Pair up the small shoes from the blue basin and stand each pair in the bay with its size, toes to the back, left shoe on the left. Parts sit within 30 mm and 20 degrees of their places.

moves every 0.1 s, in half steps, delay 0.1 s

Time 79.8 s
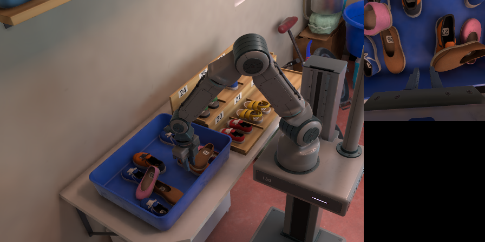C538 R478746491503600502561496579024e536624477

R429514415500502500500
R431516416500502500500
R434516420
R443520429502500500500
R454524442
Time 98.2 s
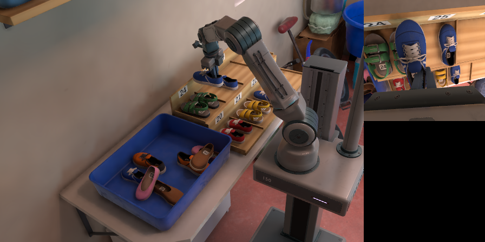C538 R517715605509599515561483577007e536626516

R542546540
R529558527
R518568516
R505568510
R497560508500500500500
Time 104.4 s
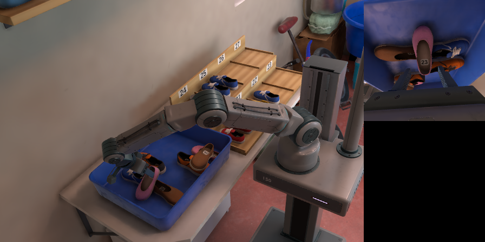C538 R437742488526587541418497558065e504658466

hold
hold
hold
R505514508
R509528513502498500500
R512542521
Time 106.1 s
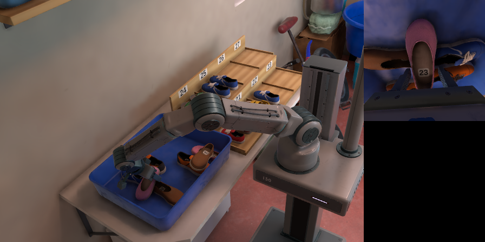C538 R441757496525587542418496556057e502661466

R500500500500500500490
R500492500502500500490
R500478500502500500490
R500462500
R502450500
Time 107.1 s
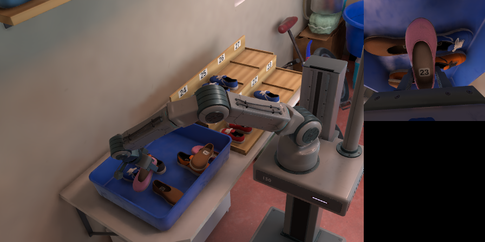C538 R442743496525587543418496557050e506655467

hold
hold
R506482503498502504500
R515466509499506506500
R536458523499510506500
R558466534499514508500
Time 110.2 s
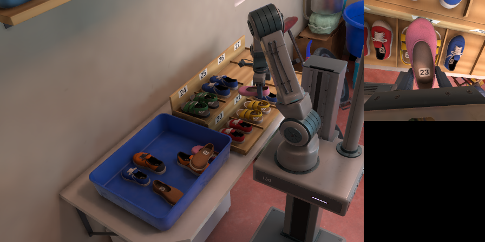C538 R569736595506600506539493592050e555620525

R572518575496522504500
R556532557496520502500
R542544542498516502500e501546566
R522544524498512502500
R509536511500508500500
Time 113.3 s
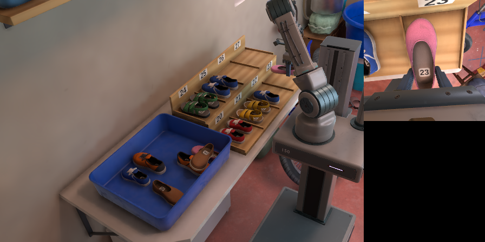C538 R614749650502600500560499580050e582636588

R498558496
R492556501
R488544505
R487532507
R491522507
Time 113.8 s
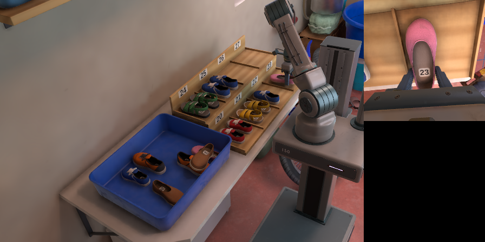C538 R613762650502600499560499580050e582642595

R494512505
hold
hold
R500498498
R500498498500500500514
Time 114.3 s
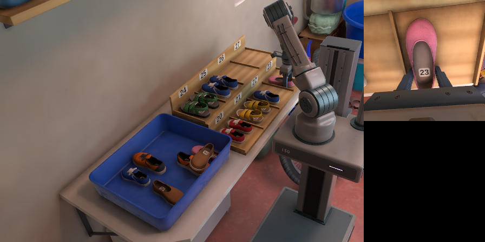C538 R611765651502600500560499580050e581644596

R500500500500500500508
R500500500
hold
R500496500
R500482500
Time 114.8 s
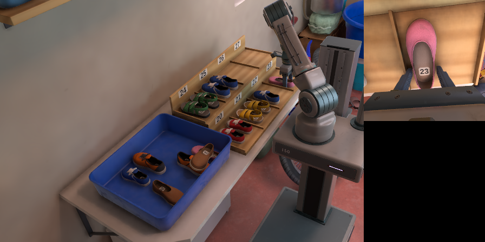C538 R611765651502600500560499580058e581644596

R500464500
R500442498
R500430498
R493428493
R484436485500500500505
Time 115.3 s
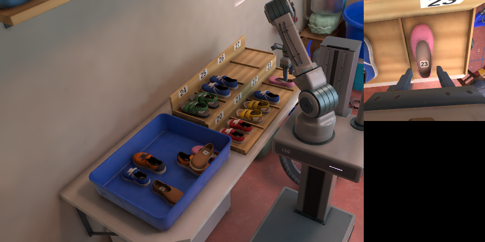C538 R611752650502600500560499580058e581638591

R473446471
R460456458
R446466443
R435476430e479464428
R424486419
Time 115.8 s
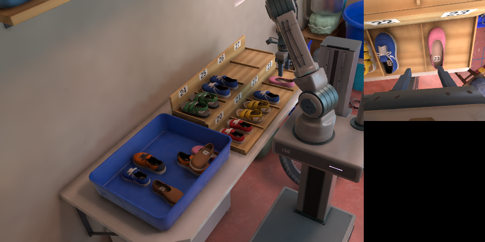C538 R601740640502600500560498580063e579628576

R415492412
R410496406
R410500404
R410502404
R410502406500498502500
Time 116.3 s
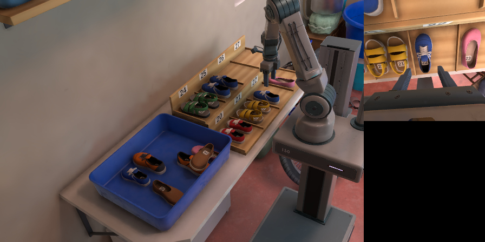C538 R578739616502600500560498580063e576620555

R408500407500498504500
R407500409500500504500
R407500409501500506500
R407502411503498506500
R407502411503498506500
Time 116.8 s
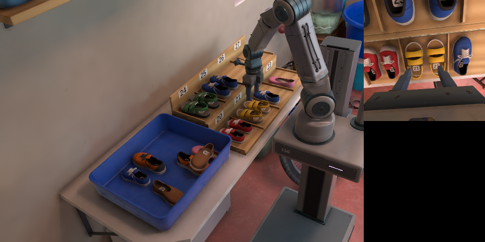C538 R554739592499600502559499580063e580615539

R403502411503500506500
R401500413503500506500
R401498413503500506500
R401498415503498506500
R399500416503498506500
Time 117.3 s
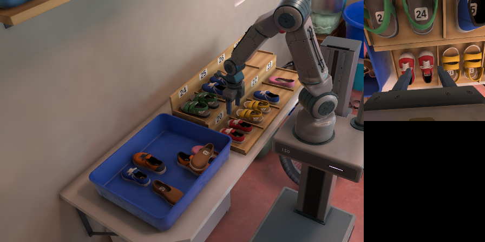C538 R528739569495600505559499581063e577616528

R399500418503498506500
R400500420503498506500e458524446
R398500420503500506500
R396502420503500506500
R394502424503498506500
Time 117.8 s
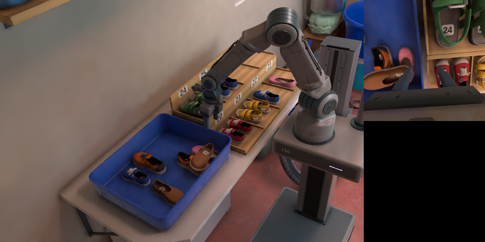C538 R502739547491599508558499581063e567621514

R394502426503498506500
R392502426503498508500
R390502426503500508500
R390500428503498506500
R392498428503498506500
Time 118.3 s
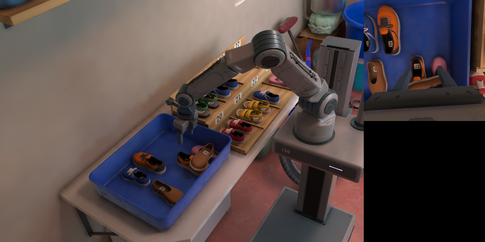C538 R473740527486598511558499582063e554632501

R392498428503500506500
R394500428503500506500
R397508430503498506500
R403514435503498506500
R416524446
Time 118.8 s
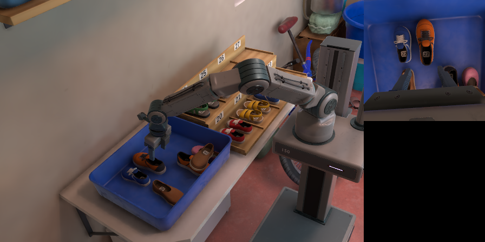C538 R446740508482597514557499582063e540650492

R429534455500500504500
R447544469501500506500
R462550478
R479546488502498504500
R489538495
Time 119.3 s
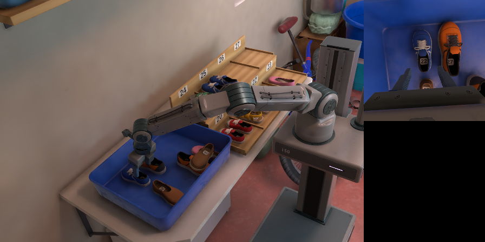C538 R431751499479597515557500582063e529669490

R498522500
hold
hold
hold
R498516504
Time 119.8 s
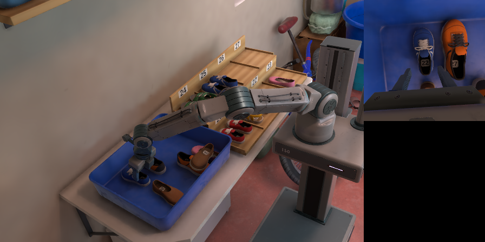C538 R430755499478596515556500583063e527673490

R497534508498500498500
R493548511
R491548509
R492540505
R494530503
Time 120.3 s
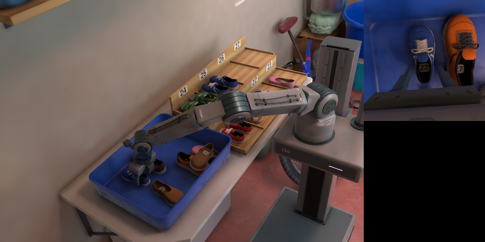C538 R429765500479597515556500583063e525678492

R498516502
R500506502
R500498500
R500498500500500500460
R500500500500500500460
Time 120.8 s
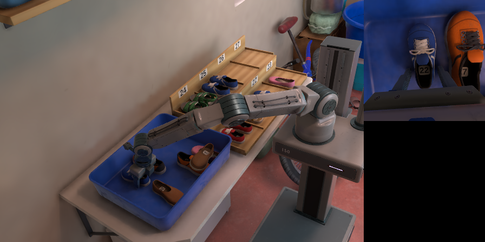C538 R428767501479597514556500583063e524681492

R500500500500500500460
R500500500500500500490
R500498500500500500490
R500486500500500500490e504496496
R500470500e506488495
R500454498
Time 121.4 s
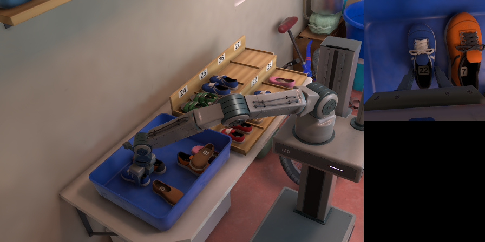C538 R428766501479597514556500583048e524681492

R500448500
R500450500
R500458502
R500476502
R500490500
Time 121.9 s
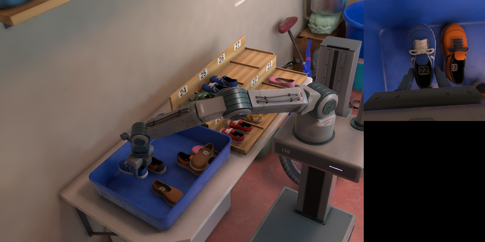C538 R428754501479597514556500583048e526675492

hold
hold
hold
Re499492510
Re496484524
Re495482533
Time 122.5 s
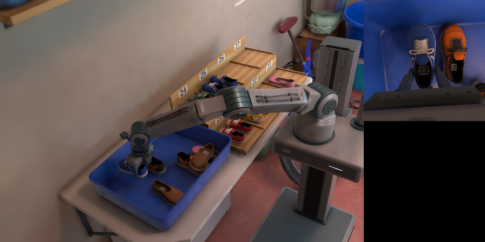C538 R428754501479597515556500583048e526674493

Re493484535
Re493486535
Re493488535
Re493490535
Re493492535
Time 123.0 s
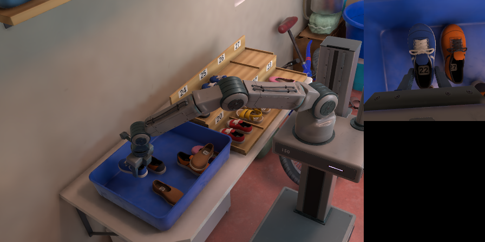C538 R428754501479597515556500583048e524670502

R500488502
R502470502
R508448503
R515434509e519454514
R524432518
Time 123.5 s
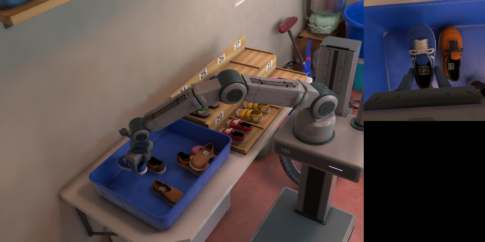C538 R429748501479597514556500583048e524666507

R533436525
R543444532
R552450539
R559458546
R567464552
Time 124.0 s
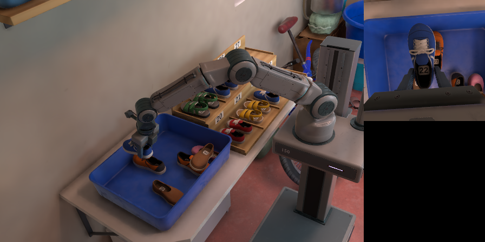C538 R438732508479597514556500583048e534649512

R578472557
R587480566
R596488573
R600494576
R602498578
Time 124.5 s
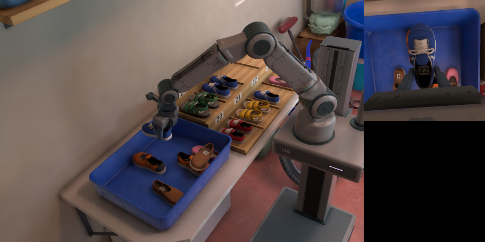C538 R459726524478597514556500583048e551630519

R602500578
R602500578
R602502578
R602502576
R604500576500502500500
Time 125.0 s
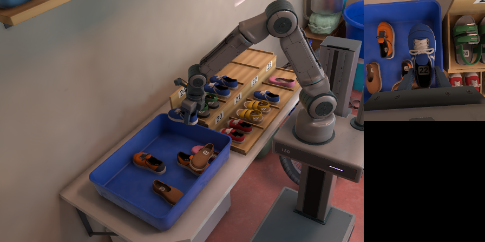C538 R486726545479597514556500583048e570618527

R602498578
R600500580
R600500578502502498500
R602500578
R604498578
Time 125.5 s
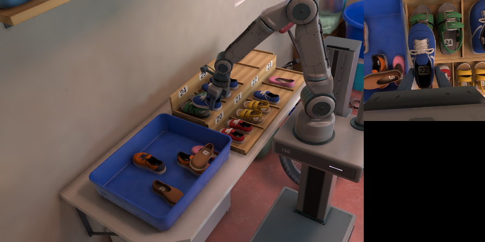C538 R513726565479597515557500582048e588613533

R602500578
R602500578
R602500578
R602500578500502498500
R600502578
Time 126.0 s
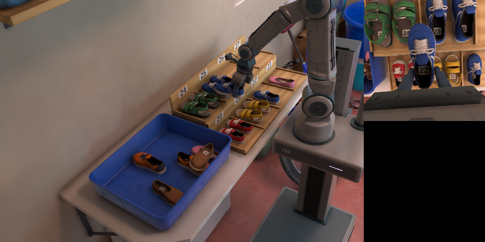C538 R540726586479597515557500582048e602611535

R600502578502502500500
R602500578502502500500
R602502576
R600508576
R596516573
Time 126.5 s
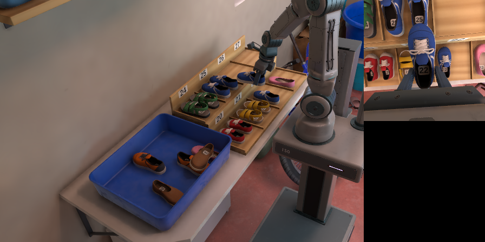C538 R567726606479597515559500581048e605611537

R589522568e463512556
R578530561
R570536553
R557540545502502498500
R548544535
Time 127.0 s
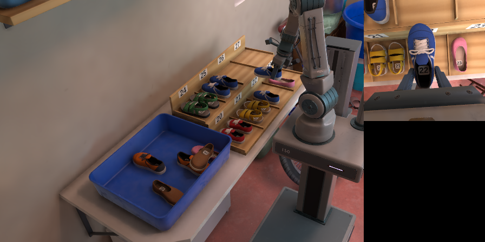C538 R591734624479597515559500581048e594616556

R539554528
R530562523
R520568516
R511572509
R502570504
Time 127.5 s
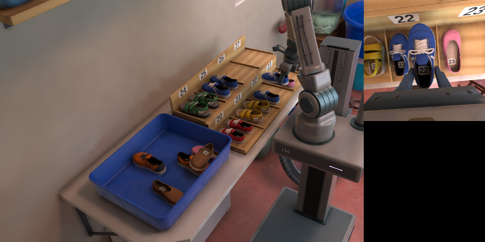C538 R599748630480597516559499580048e592622571

R494562505
R490548505
R489532507
R492518505
R496506502
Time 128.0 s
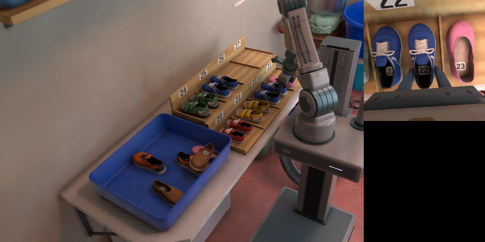C538 R598763632480597516560499580048e592630584

R500500500
hold
R500500500500500502514
R500500500500500502508
hold
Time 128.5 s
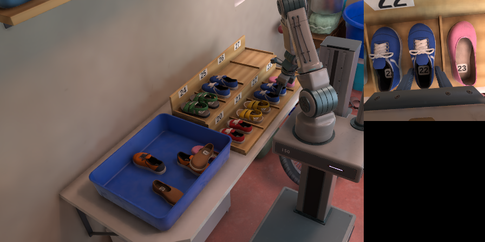C538 R597764632480597516559499580063e592630584

hold
hold
R502488498
R506472495
R507452493500500498500
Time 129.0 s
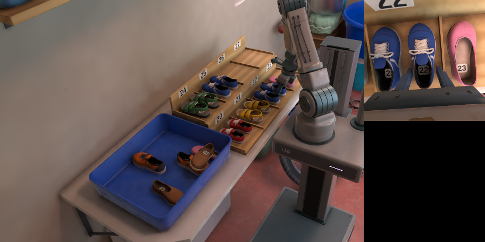C538 R597763632480597516559499580056e592630584

R505434493
R499428492498500498500
R491434487498500498515
R478444478498500498500
R463454468498500498500
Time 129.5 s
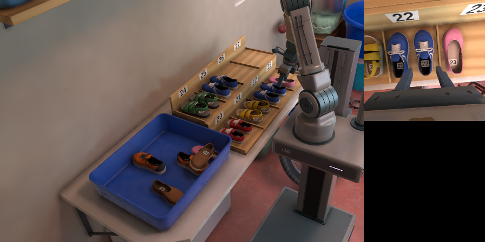C538 R598747630481597515560499580058e591621570

R447464451498500496500
R433474436496500496500
R420484426496500496500
R412490420495500494500
R405494417495500494500
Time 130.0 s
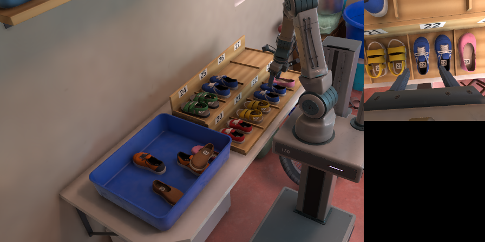C538 R583739616484598513560499580071e592615551

R403498415495500494500
R403500415496500496500
R403500415496500496500
R403500417493500495500
R404500419493500495500
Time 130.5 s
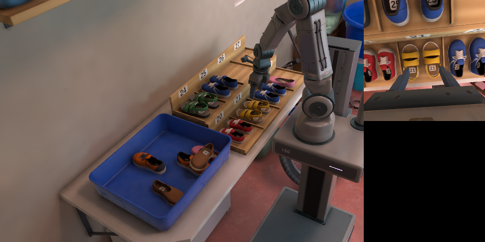C538 R558738594489599510559499581071e592613539

R402500419495500494500
R400500420496500496500
R398500422494500497500
R396500426494500497500
R394498428496500496500
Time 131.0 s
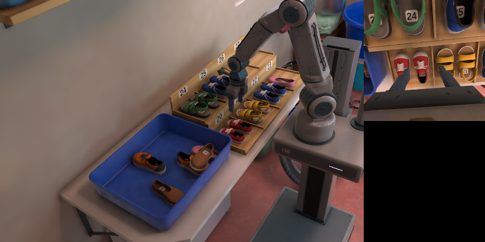C538 R532738573494600505559499581071e581615532

R394498428496500496500
R392498428496500496500
R390502428496500496500
R389502433496500496500
R389502435496500496500
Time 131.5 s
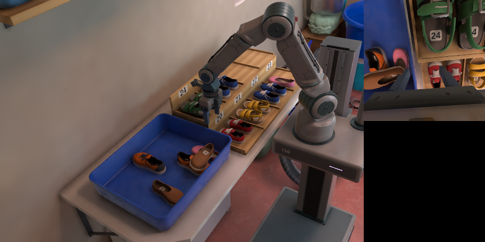C538 R503738554498600502559499581071e564621523

R387500439
R385500439
R385500439
R385502439
R386506443
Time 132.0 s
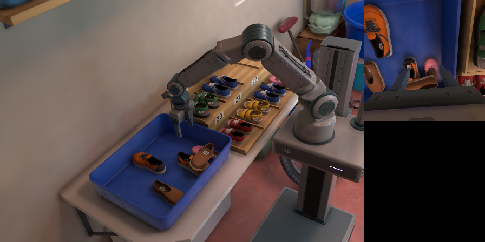C538 R473738538500600500559500581071e546635516

R390508447
R401514452
R415522458
R433534469
R449544477
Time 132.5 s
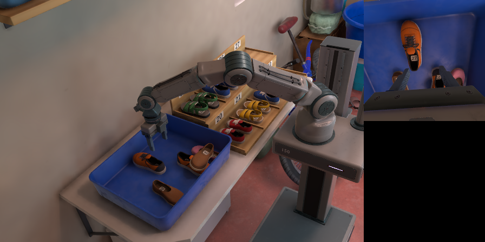C538 R446741524500600500559499581071e529655512

R469548487
R483544494
R494528497
R498512498
hold
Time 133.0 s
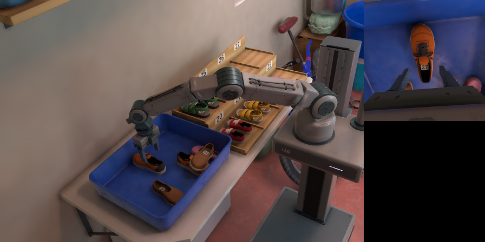C538 R438752520500600500559500581071e523667512

hold
R500502500
R500522502
R500544502
R500558502
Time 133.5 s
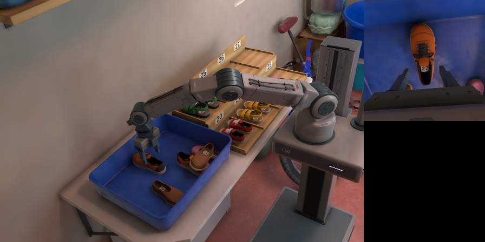C538 R439755520500600500559500581071e522668512

R500560502
R500550502
R500538500
R500518500
hold
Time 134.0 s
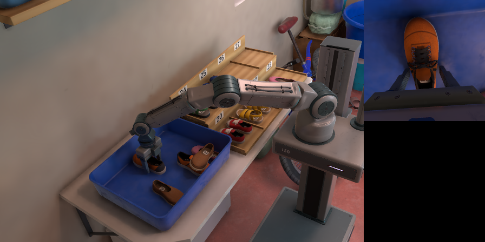C538 R438768520500600500559500581071e520674512

hold
R500500500500500500460
R500500500500500500460
R500500500500500500460
R500500500500500500490
